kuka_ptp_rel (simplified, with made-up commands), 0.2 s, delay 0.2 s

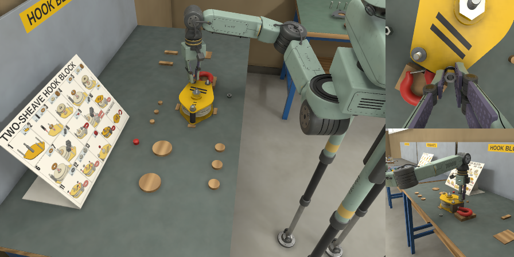R joints 80 101 -80 91 -79 100 -109, 671 -297 934, -1 0 -100, 85 53 0, 16. Torso joints 618. Base. Camera 483 713 1603, 14 -72 -68, -98 -18 0

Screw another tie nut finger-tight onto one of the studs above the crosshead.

PTP_REL {A1 0.05, A2 0.17, A3 -0.13, A4 0.04, A5 0.11, A6 -0.19, A7 2.72}
GRIP(0.0)
